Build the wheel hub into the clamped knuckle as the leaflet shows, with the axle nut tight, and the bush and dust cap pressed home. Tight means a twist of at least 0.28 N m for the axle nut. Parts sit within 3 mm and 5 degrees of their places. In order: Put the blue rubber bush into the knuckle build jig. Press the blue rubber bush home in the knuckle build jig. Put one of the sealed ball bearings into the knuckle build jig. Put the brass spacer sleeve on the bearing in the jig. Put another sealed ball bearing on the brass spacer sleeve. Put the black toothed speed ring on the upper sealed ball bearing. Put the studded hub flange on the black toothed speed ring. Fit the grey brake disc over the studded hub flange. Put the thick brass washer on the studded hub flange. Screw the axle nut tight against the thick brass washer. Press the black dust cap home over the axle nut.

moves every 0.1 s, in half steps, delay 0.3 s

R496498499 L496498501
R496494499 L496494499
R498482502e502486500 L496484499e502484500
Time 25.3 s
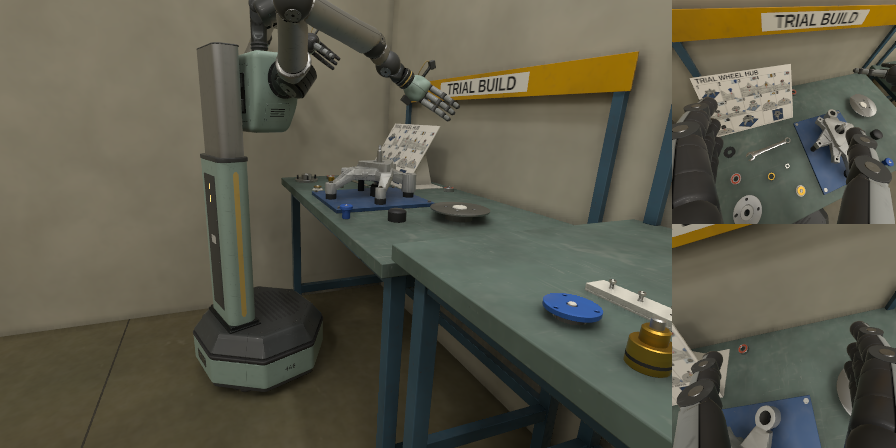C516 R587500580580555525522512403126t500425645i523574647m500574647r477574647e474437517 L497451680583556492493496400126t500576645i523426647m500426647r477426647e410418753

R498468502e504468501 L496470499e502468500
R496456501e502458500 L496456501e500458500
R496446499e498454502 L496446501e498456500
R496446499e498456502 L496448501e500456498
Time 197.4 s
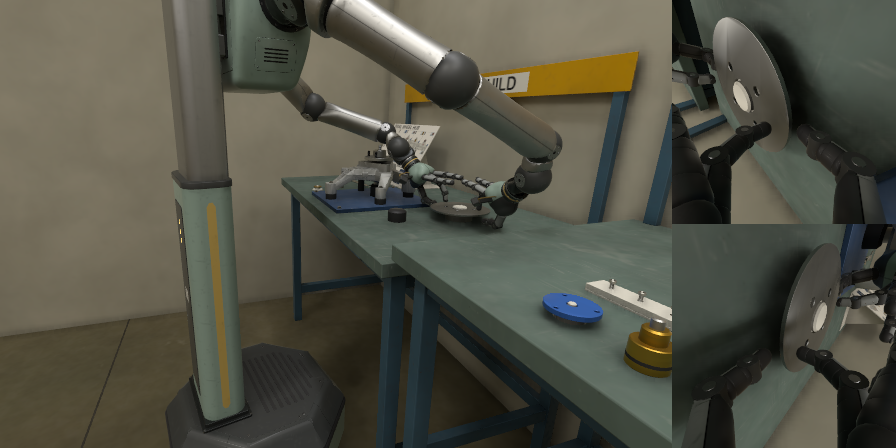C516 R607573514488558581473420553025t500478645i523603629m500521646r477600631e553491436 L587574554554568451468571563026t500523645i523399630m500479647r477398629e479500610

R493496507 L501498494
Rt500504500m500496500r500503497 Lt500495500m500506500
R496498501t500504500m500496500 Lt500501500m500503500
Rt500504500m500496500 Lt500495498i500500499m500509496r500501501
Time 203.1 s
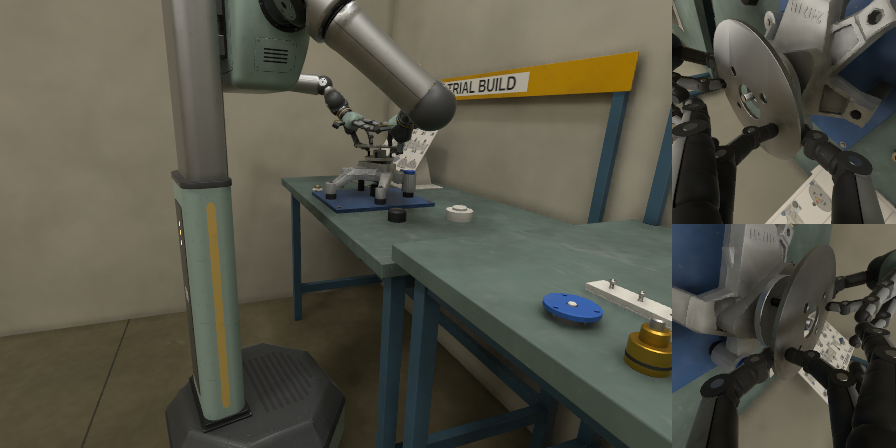C516 R551532587485558580471420552006t500485645i523578645m500508645r477578645e551501456 L532533621556568452466571562015t500519645i523415643m500487645r477422645e417471650

R501496494
R501498492500500498500 L497498495506498501500
R500502486505498497500 L497498490512498500500
R501508482507498495500 L496500485514498498500
R500512484507498495500 L498504488512500498500
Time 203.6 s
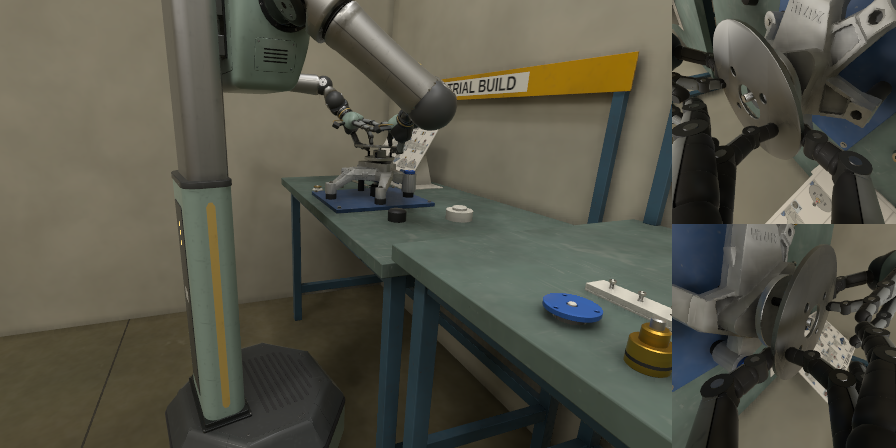C516 R551532587485558580471420553006t500485645i523578645m500508645r477578645e550501456 L532533621556568452466571561015t500519645i523415643m500487645r477422645e417471650

R500516488 L497512492510500501500
R501518492500500498500 L498516498
R501518496 L498518500
R499518494 L496520497t500485494m500520491
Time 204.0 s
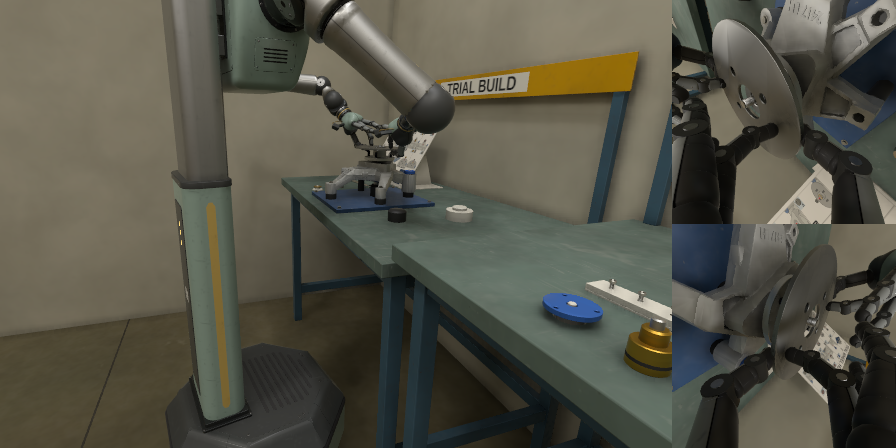C516 R551534585486554583469418548006t500485645i523578645m500509645r477578645e548503452 L532535619558569457467568565015t500519645i523415643m500487645r477422645e416472650

R499516494 L496518497
R499516494 L496516497
R499512494 L496514499
R499504494 L498506500
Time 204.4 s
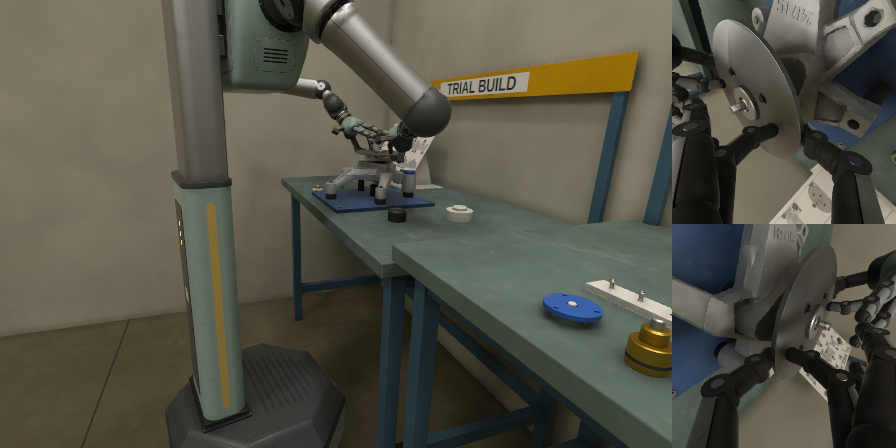C516 R551539585486553583469418547006t500485645i523578645m500509645r477578645e546505451 L532539619558569457467568566015t500520645i523415643m500487645r477422645e416474649

hold
hold
R501504496498500500500t500512495m500490496 L498500498502500500500i500497498
R501502496t500503499m500497499 Lt500490496i500493495m500513495r500493496
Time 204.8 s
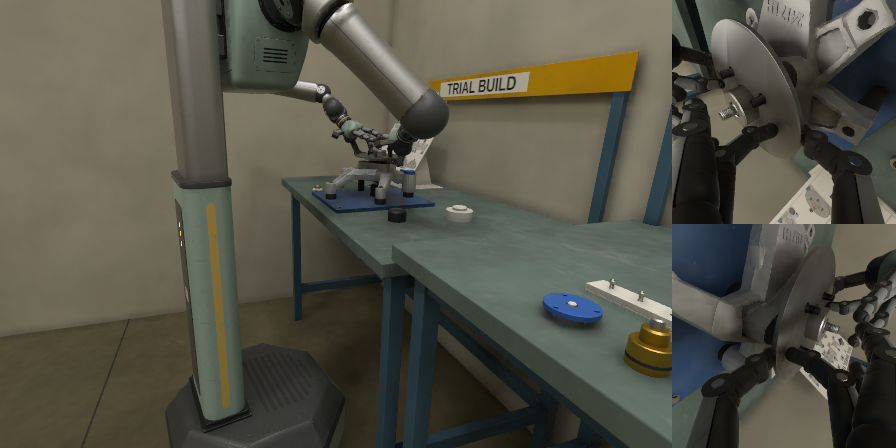C516 R551541585486553584468417547006t500486645i523578645m500509646r477578645e546505451 L532542619558569457467568566016t500520645i523415643m500486645r477422645e417474649

R501500494t500499500m500500501 L496498501t500498499i500485489m500501500r500482489
R503498490m500501500 L495496505t500503500i500487491m500493502r500482489
R506496485t500498500 L492494511m500492501r500486491
R511494481m500500499 L490492515t500504500m500493501r500490493
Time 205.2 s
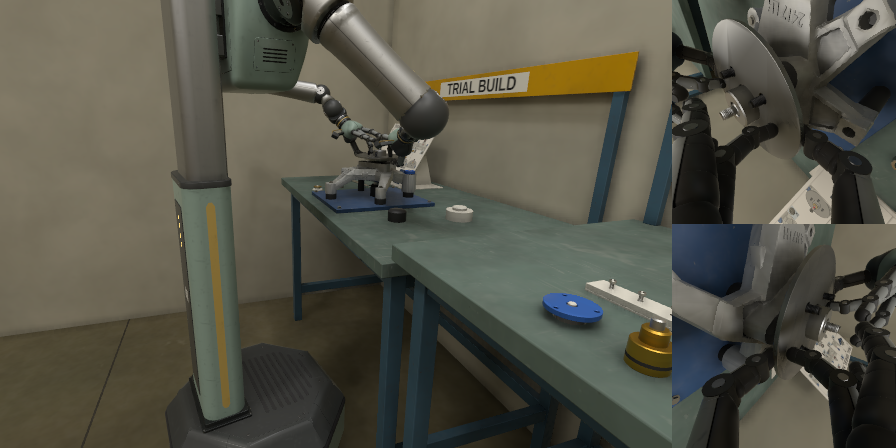C516 R551541585485553584469417547007t500485645i523578645m500511646r477578645e546505451 L532542619559568456468569565016t500520645i523413641m500486645r477415642e416474649

R514492476t500496500i500503499m500504500r500503499 L487490520t500502500i500496496m500497500r500493494
R514492474t500493500i500511495m500508501r500511494 L487490520500500500500i500496496
R509494481i500517491m500509501r500516491 L490494513
Rt500496500i500516490r500516490 Li500497498
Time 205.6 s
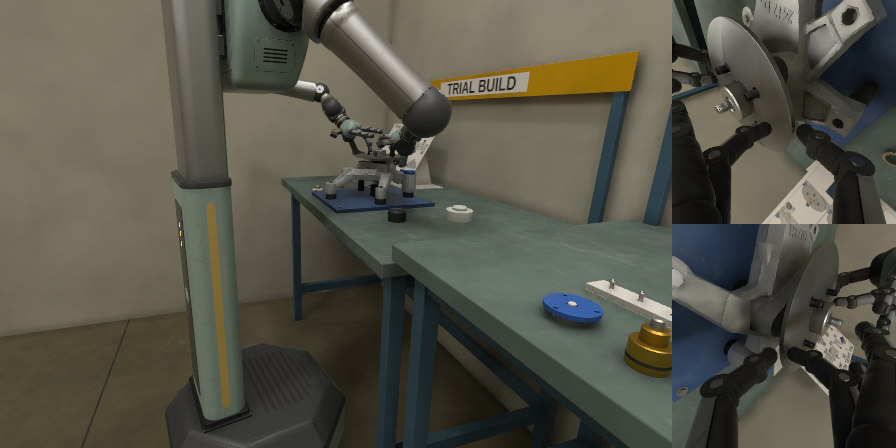C516 R554540581486554583468418548011t500483645i523578645m500512646r477578645e547504448 L530541623558570458467568566026t500523645i523403634m500479647r477399630e415473649

Ri500513491r500514490 Lr500497498
Ri500509493r500509493 Li500496497
Ri500506495r500506495 Li500495496r500497497
hold
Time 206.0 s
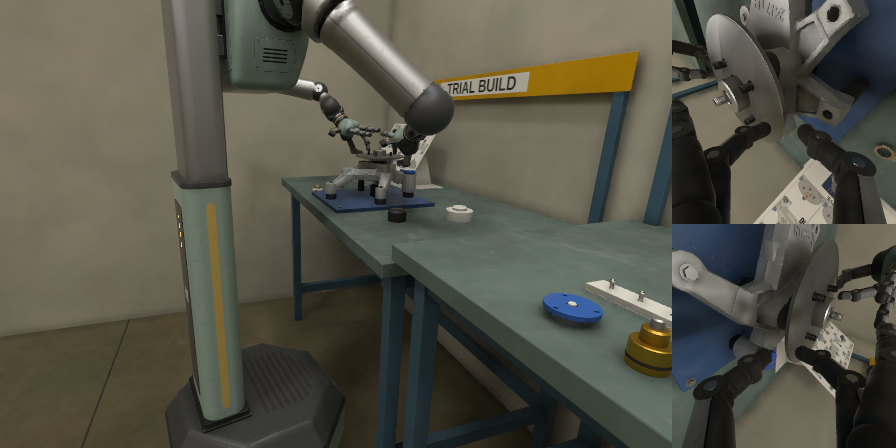C516 R555540579486554583468418548025t500478645i523596635m500520647r477596634e547503446 L529540625558569457467568566026t500523645i523402633m500479647r477400632e414472650

L501496496
R498498500i500502498r500501499
L501498496
Ri500503497
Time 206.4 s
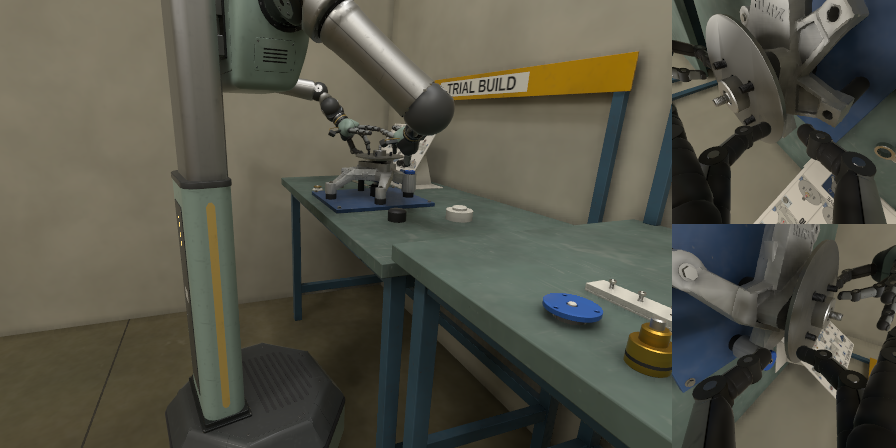C516 R555540579486554583468418548025t500478645i523600631m500521647r477602630e547503446 L529540625558569457467568566026t500523645i523398630m500479647r477398629e414472650

hold
hold
R498496498 L498494498
R498484498e502484500 L498484498e504484501
R500470498e502466500 L498470498e504468501
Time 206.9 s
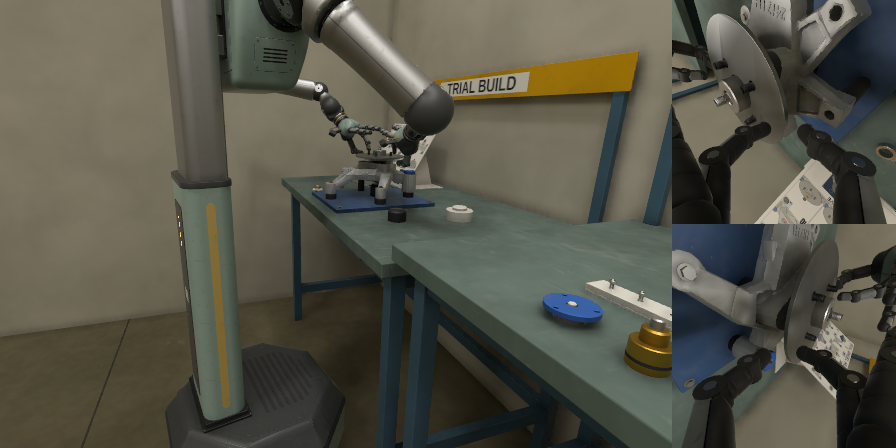C516 R555540579486554583468418548025t500478645i523600631m500521647r477602629e547503447 L529540624558569457467568566026t500523645i523397629m500479647r477397629e414472650

R500456498e502456500 L498456498e504458501
R497448495e502456500 L499448496e502456500
R499444496e504454501 L499444496e502456500
R500452498e502456502 L498450498e504458501
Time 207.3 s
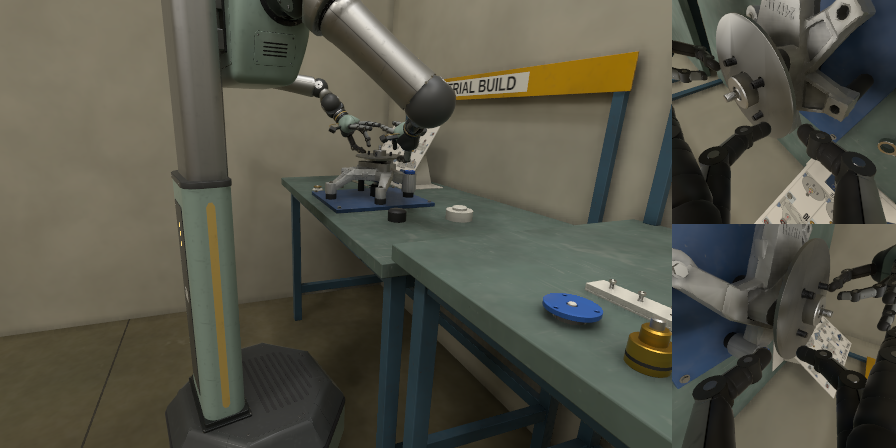C516 R555534579486554583469418548025t500478645i523600631m500521647r477602629e547497446 L529534624558569457467568566026t500523645i523397629m500479647r477397629e414466650

R500458498e500458502 L500456498e504460501
R498458498e500458502 L500456498e504462501
R498456498e502458502 L500454498e504460501
R498458498e500460502 L499460496e504462501
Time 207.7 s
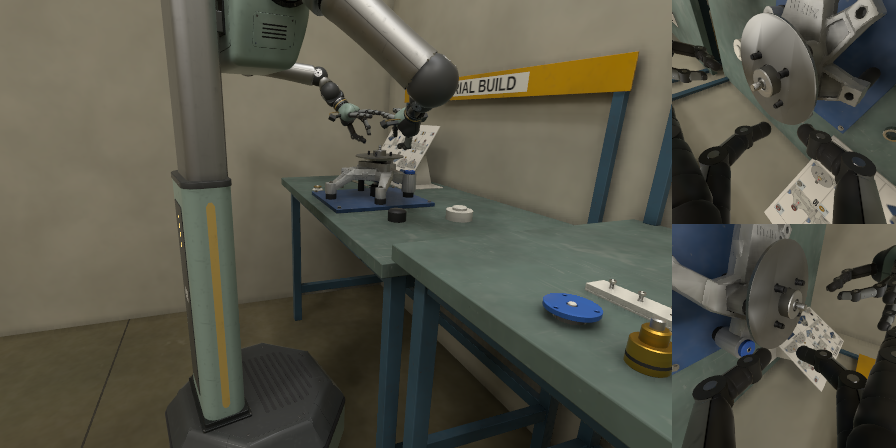C516 R555524579486554583468418548025t500478645i523600631m500521647r477602629e547488446 L529524624558569457467568566026t500523645i523397629m500479647r477397629e414456650

R498458498e500460502 L499460496e504462501
R498458498e500458502 L498458498e504462499
R500466498e498458502 L498464498e504464499
R498482498e498472502 L498480498e506476499
